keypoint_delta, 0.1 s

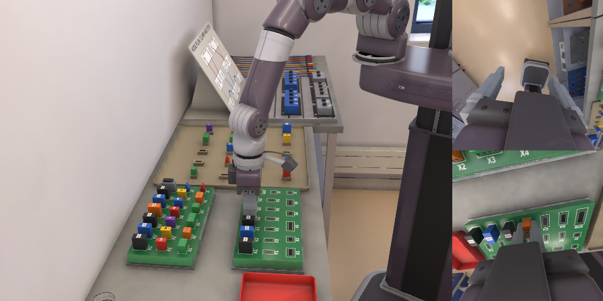R 31 593 835, 0 100 0, 12 0 99, 15. L 418 450 539, 0 100 0, -81 0 59, 94. Base. Camera 644, -2 46 89, 100 4 0

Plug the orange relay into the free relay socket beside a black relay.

R500500500498500484502500514 L500500500500501500500500500 B500500500
